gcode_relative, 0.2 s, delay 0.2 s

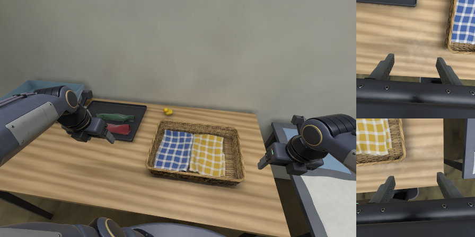R 336 -260 261, 18 0 -98, -3 -100 0, 80. L 360 337 272, 26 -1 -97, -2 -100 0, 80. Base. Head 8 45. Camera 52 11 725, 70 10 -71, 14 -99 0

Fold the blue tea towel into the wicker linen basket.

M2
